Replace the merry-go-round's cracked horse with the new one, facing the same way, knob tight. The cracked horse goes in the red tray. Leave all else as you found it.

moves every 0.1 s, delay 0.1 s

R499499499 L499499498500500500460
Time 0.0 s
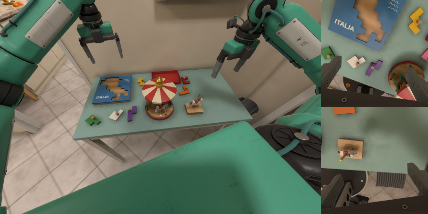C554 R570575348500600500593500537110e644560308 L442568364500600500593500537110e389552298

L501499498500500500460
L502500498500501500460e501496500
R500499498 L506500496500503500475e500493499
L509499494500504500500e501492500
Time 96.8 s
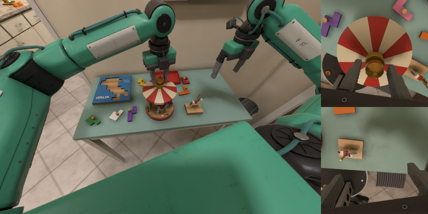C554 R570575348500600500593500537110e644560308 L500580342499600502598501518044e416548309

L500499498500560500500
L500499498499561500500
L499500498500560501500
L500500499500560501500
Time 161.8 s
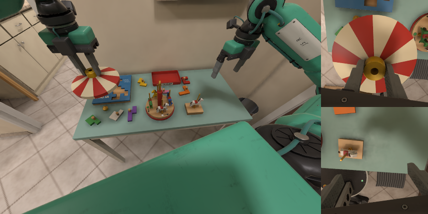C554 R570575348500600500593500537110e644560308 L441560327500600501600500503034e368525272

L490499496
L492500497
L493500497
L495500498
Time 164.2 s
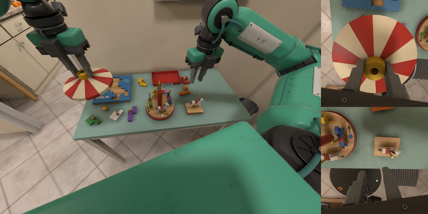C554 R534577338501600500595499531028e621554335 L436561326500600500600500502034e365527270

R463501489500502501500e471480520
R464501490500502501500e468486520
R465501491500502501500
R467502490
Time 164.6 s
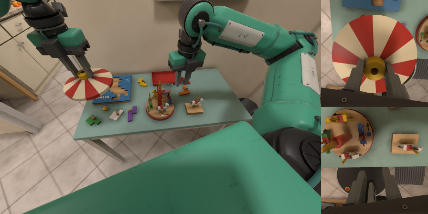C554 R519578334500600500596500527028e607547344 L436560326500600500600500502034e365527269

R469505490500501500500
R472507490500502500500
R477512492
R483516495500501501500
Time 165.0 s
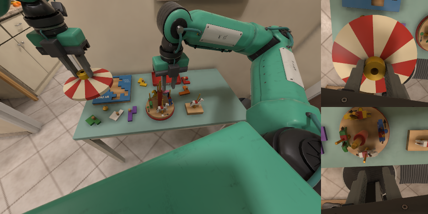C554 R507582331501600500597499525028e595547350 L436560326500600500600500502034e365527269

R489517497500501501500
R494517497
R497515497500501500500
R499511498
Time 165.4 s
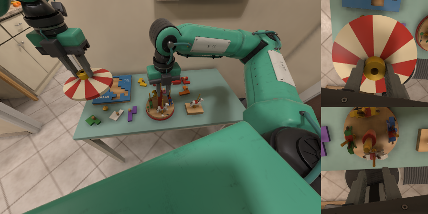C554 R503589330500600500597500524028e591551352 L436560326500600500600500502034e365527269

R500507499
R500505500
hold
hold
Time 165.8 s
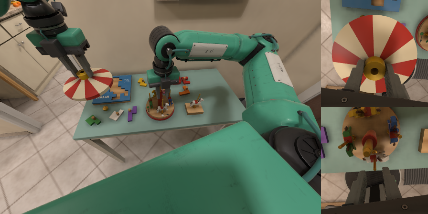C554 R503592330500600500597500524028e592553352 L436560326500600500600500502034e365527269

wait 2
R500499498
R500498498e501497500
R500498498
hold
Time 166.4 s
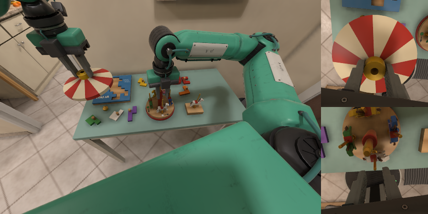C554 R503591330500600500597500524028e592552352 L436560326500600500600500503034e365527269

hold
hold
R501501499500500500490
R501503498
R500506498
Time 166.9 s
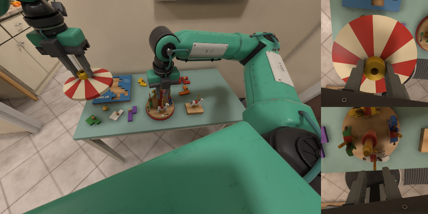C554 R503592330500600500597500524028e592552352 L436560326500600500600500502034e365527269

R500509499
R500511499
R500512499501501500500
R500513499
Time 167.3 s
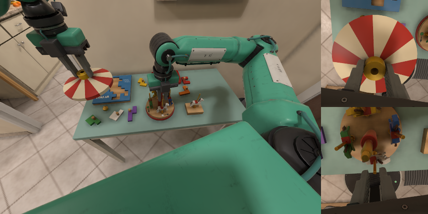C554 R503597329500600500597500523018e592555352 L436560326500600500600500502034e365527269

R500513500
R500511500
R501510499
R501507499
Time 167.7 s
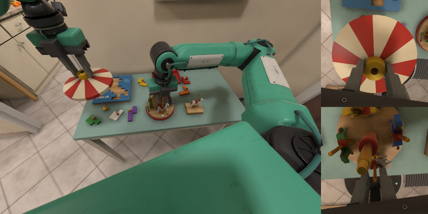C554 R503602330500600500597500523018e592558352 L436560326500600500600500502034e365527269

R500504499
hold
hold
hold
R500499500500500501482
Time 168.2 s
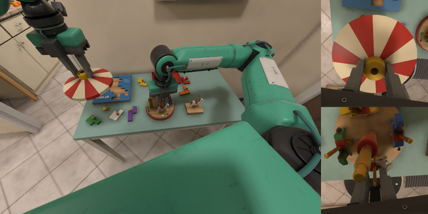C554 R503604330500600500597500523018e592558352 L436560326500600500600500502034e365527269

hold
R501499499500500500500
hold
hold
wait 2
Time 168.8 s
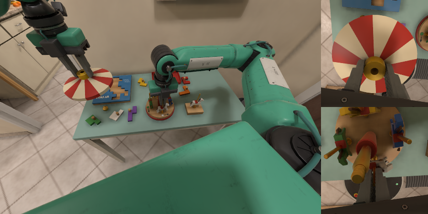C554 R503604330500600500597500523005e593559352 L436560326500600500600500502034e365527269

R500498499
hold
R500497499
R500497499
R500496499
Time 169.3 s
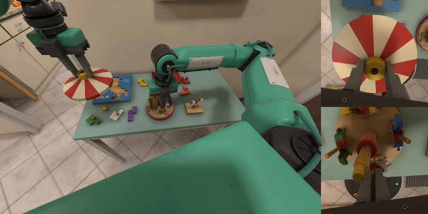C554 R503603330500600500597500523005e593558352 L436560326500600500600500502034e365527269

R500496499
R501496499
R501496499
R500495499
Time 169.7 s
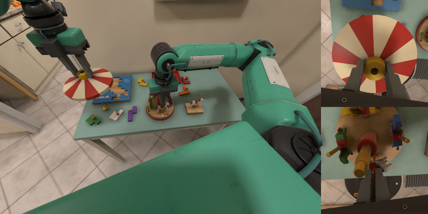C554 R504601330499600500597500523005e593558352 L436560326500600500600500502034e365527269

R500495499
R500495499
R501495499
R501495499
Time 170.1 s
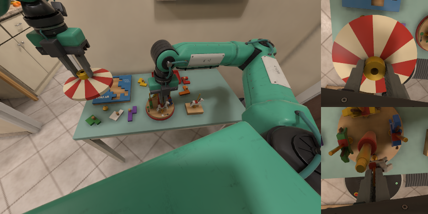C554 R504600330500600500597500523005e593557352 L436560326500600500600500502034e365527269

R500495499
R500495499
R500495499
R500495499
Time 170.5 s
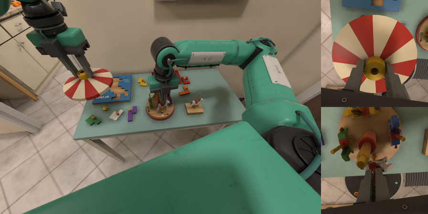C554 R504598330500600500597500523005e593556352 L436560326500600500600500502034e365527269

R500496499
R500497499
hold
hold
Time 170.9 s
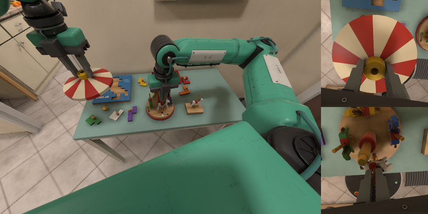C554 R504597330500600500597500523005e593555352 L436560326500600500600500502034e365527269

R500499499
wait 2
R500498499
R500496499
R500493499
R501491498
R501489498e501493500
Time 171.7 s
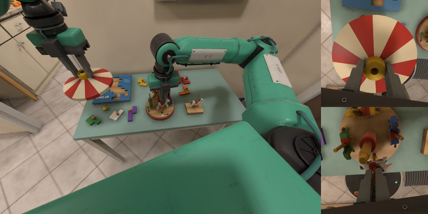C554 R504595330500600500597500523005e592554352 L436560326500600500600500502034e365527269

R501486499e500489499
R500483499e499490500 Le501499500
R501481498
R501477498
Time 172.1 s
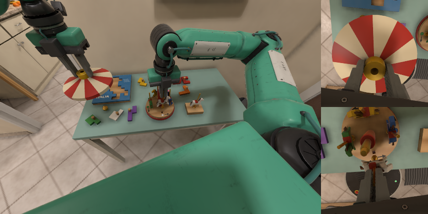C554 R504589330500600500597500523005e592549351 L436560326500600500600500503034e365526269

R501475498
R501472500
R503471501e502479496
R509472503e511473491
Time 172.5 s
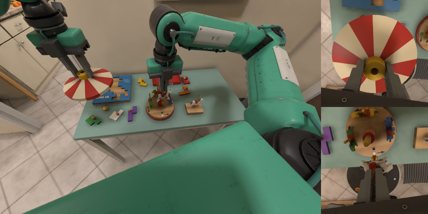C554 R504578330500600500597500523005e592543351 L436560326500600500600500503034e365526269

R515473506
R522479510499502501500
R527485515497505502500
R531492518495507503500
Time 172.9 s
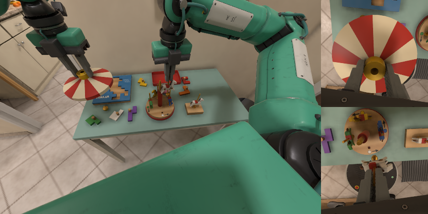C554 R512568334498600499598502521005e603539346 L436560326500600501600500502034e365526269

R532496519494509504500
R530499521493512506500e536513479
R528500524492514507500e533511478
R523502529492515506500
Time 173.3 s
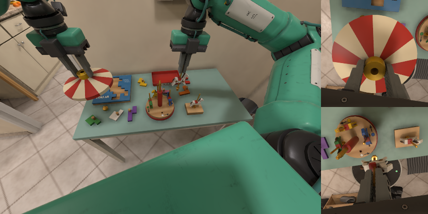C554 R525567343490599490599511505005e618545336 L436560326500600500600500502034e365526269

R517505533492514506500
R509508536492514507500
R504510538491515507500
R498509538492515507500
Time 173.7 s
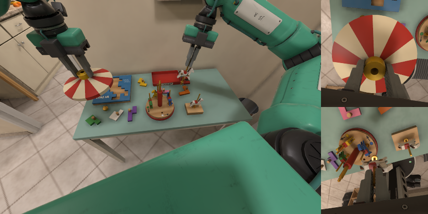C554 R531570358477595480596520482005e623550333 L436560326500600500600500502034e365526269

R493508538492515507500
R489509538492514507500
R487511538492514507500e488505510
R488511537492515507500
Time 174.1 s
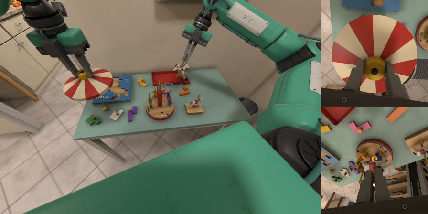C554 R528574375462589474588525459005e620553336 L436560326500600500600500502034e365526269

R489512537492515507500
R490515535492515507500
R489517532492515507500
R490521527492515507500
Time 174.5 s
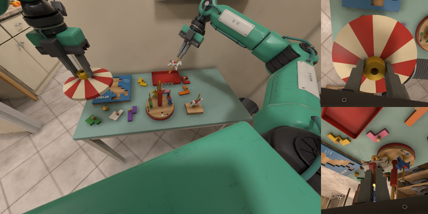C554 R524581391448581473573527437005e615557340 L436560326500600500600500502034e365526269

R490524523492514507500
R491525518491515507500
R493525514491515507500
R495525511492515507500
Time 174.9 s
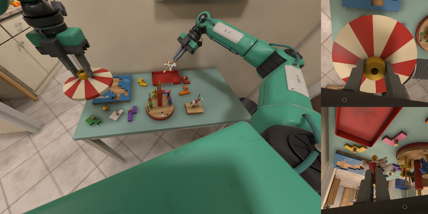C554 R520591401434571475555523420005e613564340 L436560326500600500600500502034e365526269

R495524509492515507500
R496522506492514507500
R497521504491514507500
R497520503491515507500
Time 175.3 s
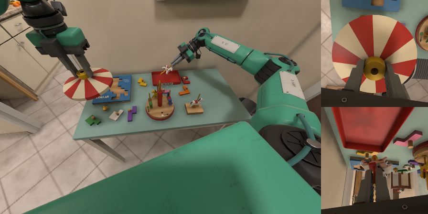C554 R519602405423561483534517408005e616570338 L436560326500600500600500502034e365526269

R496518503492515507500
R497514503492514507500
R497511502493513507500
R497509501494510505500
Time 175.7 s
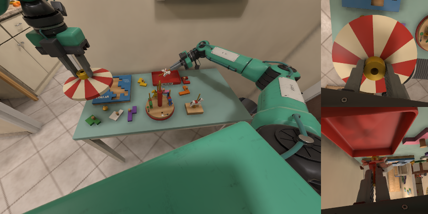C554 R517610407414551493512507401005e619575335 L436560326500600500600500502034e365526269

R498507501495508504500
R499504501497506503500
R499502501498504502500
hold
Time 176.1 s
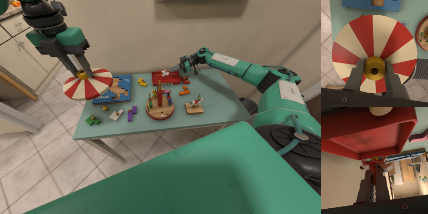C554 R517613408411546500501501400005e621577333 L436560326500600500600500502034e365526269

hold
hold
R500499498
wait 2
R499498498
hold
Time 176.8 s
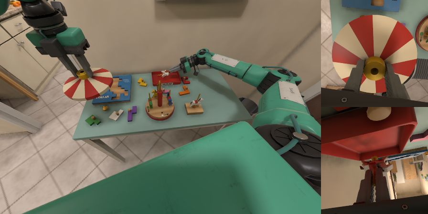C554 R517613408411545500500500400005e621577333 L436560326500600500600500502034e365526269

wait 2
R500499499
hold
R500500499
R500502499500500501500
R500503499
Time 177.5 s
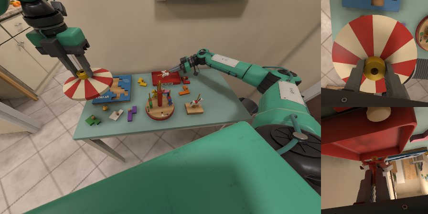C554 R517614408411545500500500400005e621577333 L436560326500600500600500502034e365526269

R500504499501500502500
R500504499
R500504498500500501500
R500503498500500501500
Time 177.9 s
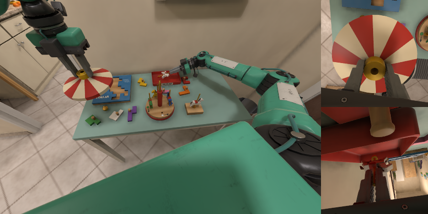C554 R517616408410543500500500400005e621579333 L436560326500600500600500502034e365526269

R500504499500500502500
R500505500
R500505499500500501500
R500503499500500501500
